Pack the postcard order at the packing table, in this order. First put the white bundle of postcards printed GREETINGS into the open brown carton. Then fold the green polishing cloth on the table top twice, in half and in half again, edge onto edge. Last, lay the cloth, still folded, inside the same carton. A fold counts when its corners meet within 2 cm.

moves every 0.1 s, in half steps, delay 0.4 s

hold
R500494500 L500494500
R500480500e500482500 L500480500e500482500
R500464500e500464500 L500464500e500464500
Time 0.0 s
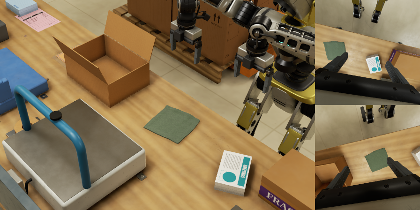C542 R522747602500600500569500428110e521704674 L575740553500600500570500428110e642698529

R500456500e500456500 L500456500e500456500
R500462500e500460500 L500464500e500460500
R500476500e499470501 L500476500e501472499
hold
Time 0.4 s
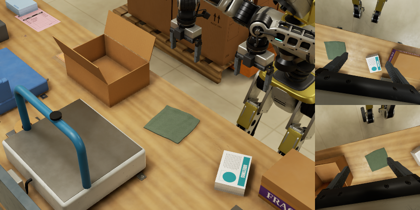C542 R522743602500600500569500428110e521700674 L575736553500600500570500428110e642694529

R500500500
hold
hold
hold
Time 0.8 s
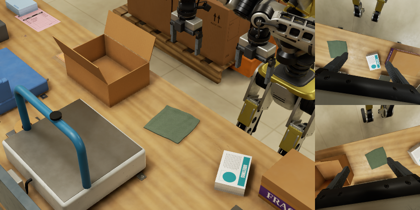C542 R522738602500600500569500428110e521694674 L575730553500600500570500428110e642688529

R507502490499510499500 L514500492
R514508477499520496500 L531500483
R524514459496534493500 L550498470
R533518445494548492500 L564498462
R537522435493558490500 L571500458
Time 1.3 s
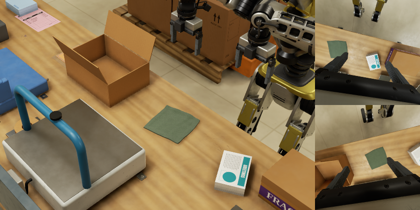C542 R522738602500600500569500428110e521694673 L575731553500600500570500428110e643688528

R541526428492562489500e509488452 L574500458e576516483
R543526427493564487500 L574500458
R543524427493566487500 L574498458
R541526425490566487500 L572500456
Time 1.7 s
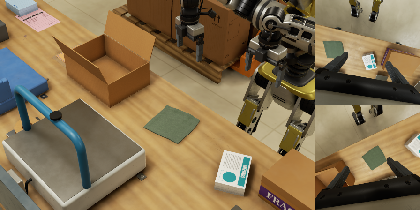C542 R527741593505600496545494411110e521693666 L587730546500600500569500428110e656692524

R540526424490566487500 L572500456
R541524425492566489500e523486449 L572500459
R541524425492566489500e527484448 L567498462
R538524425492566489500e528486446 L552498470
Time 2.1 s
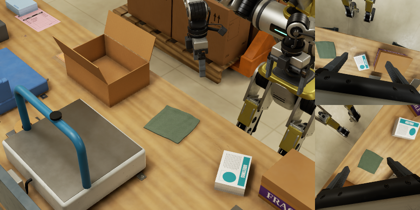C542 R536746577510599488499488401110e524691655 L602730537499600500569501428110e672697521

R537526427490566487500e533488445 L534500480
R535526428490566487500 L516500490
R535528431492566489500 L506500497
R534532432492564489500
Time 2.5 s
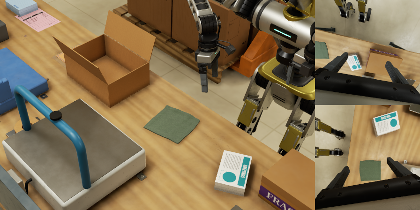C542 R546753559509597476446484417110e529689643 L618730528499600500570501428110e684703521

R534538432492564489500
R538548425492566489500
R541562419492566489500
R541572419492566489500e567540417
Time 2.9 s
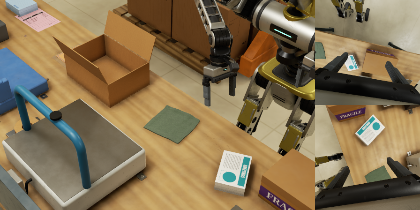C542 R553758546504595468416486448110e538687630 L620730527500600500570500428110e686704521

R537574427492564489500e552560425
R528572438493554490500e537572438
R520568449493540493500e524574451
R507554465496522496500e509564469
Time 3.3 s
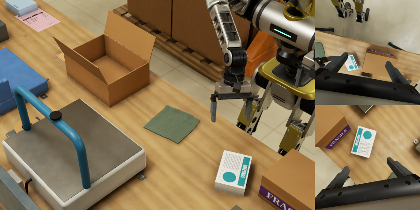C542 R561769530495593463401492493110e551692613 L620730527500600500570500428110e686704521

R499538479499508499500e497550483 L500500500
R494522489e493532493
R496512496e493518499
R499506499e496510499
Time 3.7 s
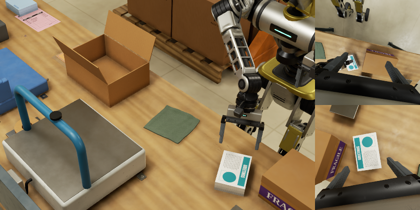C542 R567784517488592461404500528110e557707603 L620730527500600500570500428110e686704521

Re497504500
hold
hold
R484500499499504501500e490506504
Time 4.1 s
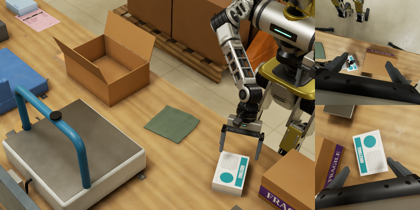C542 R566789515488592462405500530110e556712601 L620730527500600500570500428110e686704521

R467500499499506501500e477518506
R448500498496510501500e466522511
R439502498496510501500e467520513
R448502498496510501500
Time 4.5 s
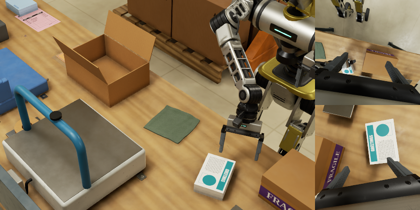C542 R566789515488591461405500530110e555712602 L620730527500600500570500428110e686704521

R465502499
R479500499499504501500
R487500499
hold
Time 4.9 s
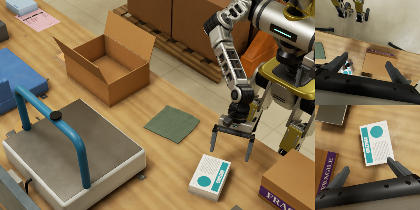C542 R554789515484590460407500537110e549716604 L620730527500600500570500428110e686704521

hold
hold
R489506494497500500500
R476514487
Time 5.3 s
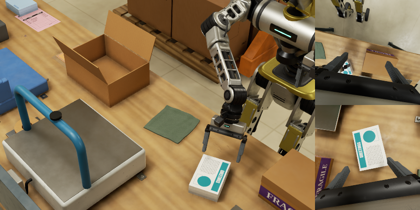C542 R551789515483590459408500539110e548717604 L620730527500600500570500428110e686704521

R469528480496500501500
R473538476e504556490
R480548475
R484550476499500501500
R492540477
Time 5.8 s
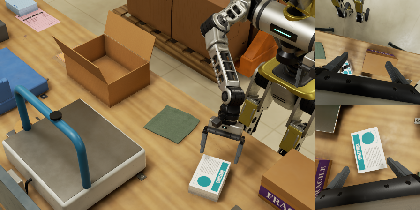C542 R547791513483589458408500539110e548721603 L620730527500600500570500428110e686704521

R494528486
R497516492
hold
R500500500
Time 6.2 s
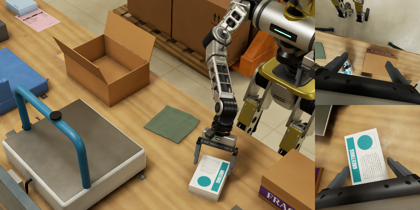C542 R543801508482588457408500539110e553733600 L620730527500600500570500428110e686704521

R501498501500500500460
R500498500500500500460
R497500500500500500460
R499500499500500500490
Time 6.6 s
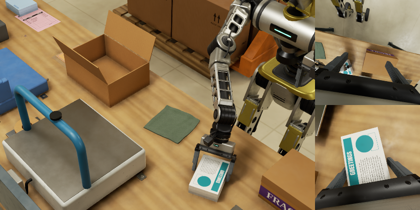C542 R543804506482588457408500539110e555736599 L620730527500600500570500428110e686704521

R500500500500500500490
R500500500500500500490
hold
hold
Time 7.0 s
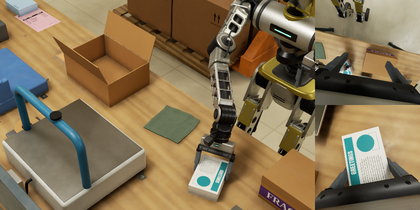C542 R543804506482588457408500538100e555736599 L620730527500600500570500428110e686704521

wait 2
R503482506500502500500
R504460516500504500500
R497430531499510501500
R491412551500516500500
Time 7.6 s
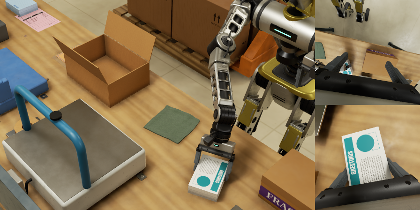C542 R543804506482588457408500539100e555736600 L620730527500600500570500428110e686704521

R469414573500532500500
R445430592500546500500
R426452602500552500500
R418464602500552500500
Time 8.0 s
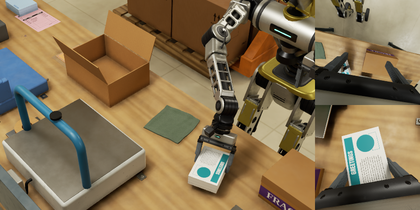C542 R543792513479588458411500545100e546722604 L620730527500600500570500428110e686704521

R415470604500552500500
R415470604499552501500
R416470606499552501500e459474569
R416470606500552500500e460482571
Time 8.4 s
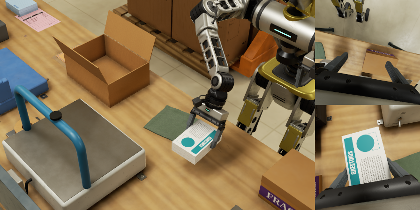C542 R527780536465589470435500576100e536706617 L620730527500600500570500428110e686704521

R416470606500552500500e457496573
R416470606500552500500
R416472606500552500500e465506572
R416472606501552501500e470510569
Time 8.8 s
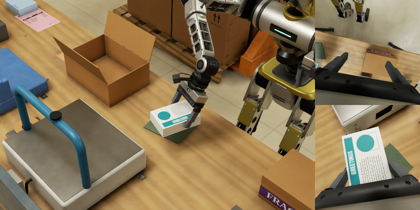C542 R511776555457588483463500593100e528700631 L620730527500600500570500428110e686704521

R416476606501552501500
R418480604500550503500e477516565
R416482603501546501500
R416488603501540501500
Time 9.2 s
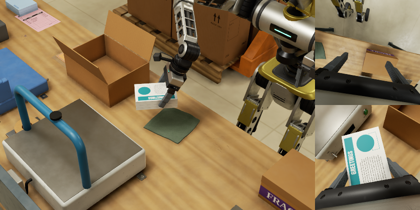C542 R494770578454589500500500600100e520701647 L620730527500600500570500428110e686704521

R415490602500538500500e486524557
R416494600501536501500e487530549
R415498599501536501500e491524537
R416500597500534503500e494516528
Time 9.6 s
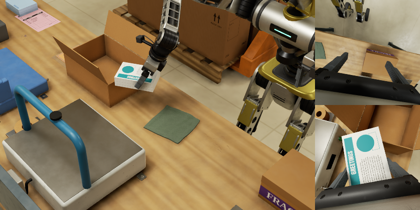C542 R476767599456589516533500594100e516704660 L620730527500600500570500428110e686704521

R421498593500534503500
R428498583501530501500
R443498565501524501500
R462498544501516501500
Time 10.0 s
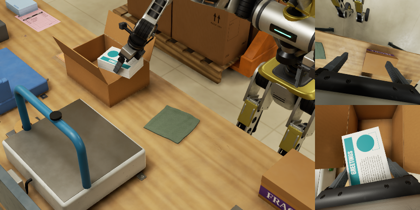C542 R458767621462589527557500582100e514709669 L620730527500600500570500428110e686704521

R482496521
hold
R500496497
hold
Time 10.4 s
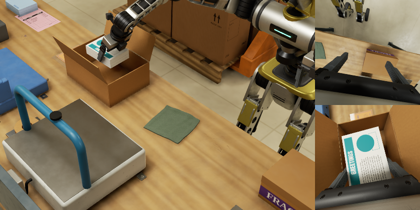C542 R446767636468589533571500570100e513712669 L620730527500600500570500428110e686704521

hold
R501498499e500494497 L500496500e503490503
Re499488499 L501486499e503482503
R501498499e499484499 L503476500e501476501
Re497480500 L501470501e500470500
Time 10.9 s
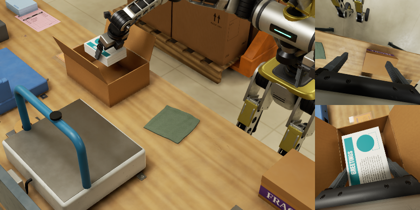C542 R445767636468588534572500570100e513712669 L620730527500600500570500428110e686704521

Re496478499 L500466500e500466500
R500496500e496476499 L500464500e500464500
Re497478497 L501466499e501466499
Re497480497 L503472500e501470499
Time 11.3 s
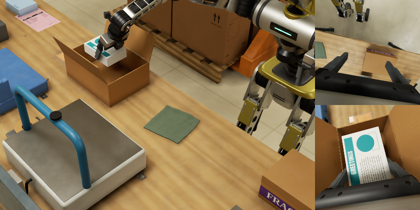C542 R445767636468588534572500570100e513710669 L620727527500600500570500428110e686699521

L501478501e500478500
R500496500 L500486500e500486500
hold
hold
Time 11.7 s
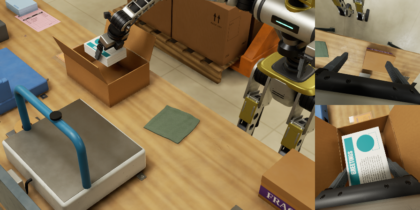C542 R445767636468588534571500570100e512705668 L620719527500600500570500428110e686692521

R503496500
hold
hold
R500514500
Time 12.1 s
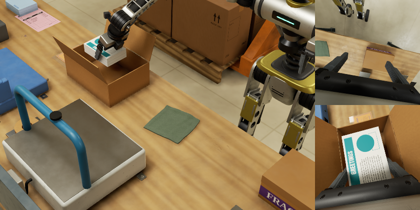C542 R445767636468588533571500570100e512704668 L620717527500600500570500428110e686690521

R500536500e496526499
R500568500
R500590500
R501600499
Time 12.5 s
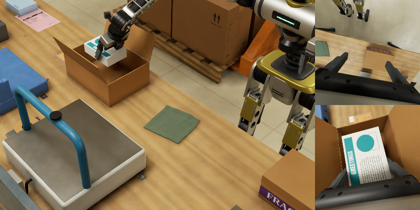C542 R445767636468588533571500570100e512704668 L620717527500600500570500428110e686690521

R501596499
R501576499
R500554500
R501538499
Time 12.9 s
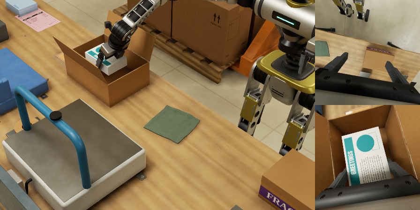C542 R445784636468588534572500570100e511714665 L620717527500600500570500428110e686690521

R501528499
R501514499
R500502500
hold
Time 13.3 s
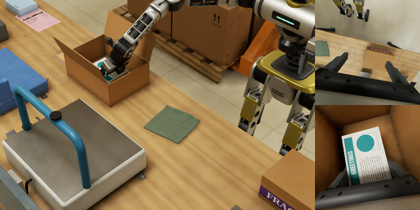C542 R445800636468588534572500570100e512722662 L620717527500600500570500428110e686690521

hold
R500500503500502500510
hold
hold
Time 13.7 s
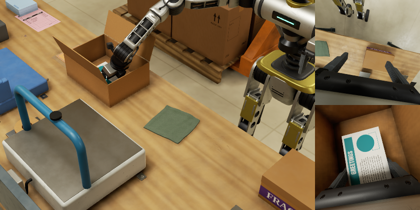C542 R445803636467588533571500570100e512723661 L620717527500600500570500428110e686690521

R501500499
R501498499
R500482500
R500462500
R504434496496500496500
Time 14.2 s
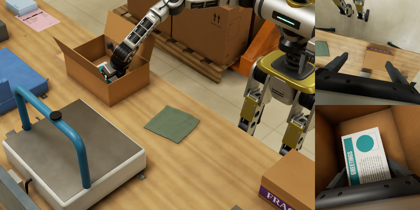C542 R445803636468588534572500569110e512723661 L620717527500600500570500428110e686690521

R510410490489500489493
R523394480475500474500
R538394465463500463486
R564412451463496466500
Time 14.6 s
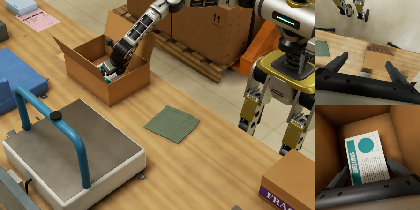C542 R445795636468589533572500569110e511719664 L620717527500600500570500428110e686690521

R586438439470492476486
R602466435482490487500e507474538
R608488432489490494486
R610500432492490497500
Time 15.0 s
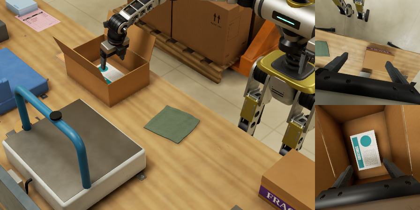C542 R453774629488599511571501570089e512710672 L620717527500600500570500428110e686690521

R612506434492488497485 L500500500
R612512434490488499500
R610522435490488499494
R608536435493492499500
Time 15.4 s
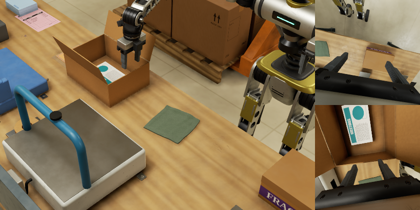C542 R475769615493600500566505575061e513706678 L620717527500600500570500428110e686690521

R603548439496496499494e494506455
R599560444499496499500e494510446
R592568451499496499496e497516438
R579572458
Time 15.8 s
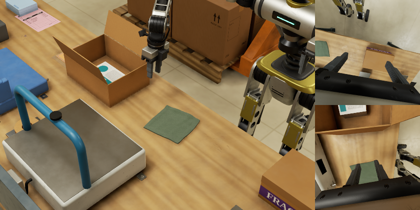C542 R501775600493600493559509580034e512707676 L620717527500600500570500428110e686690521

R564566465497498500500
R538552479
R516540493
R503526500499500499500
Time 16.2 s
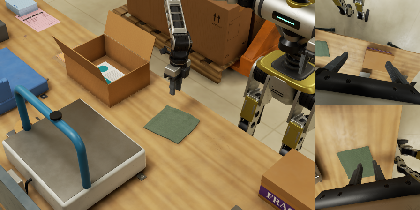C542 R517787591494600493558509581030e512710663 L620717527500600500570500428110e686691521

R500514500
hold
hold
R500500500
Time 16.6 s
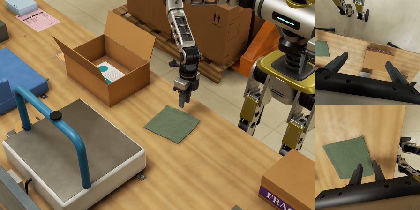C542 R523796588494599492557510581030e512714658 L620717527500600500570500428110e686690521

hold
R500502500
R499514499
R497528497
R497540497500498500500
R497542497
R500536500
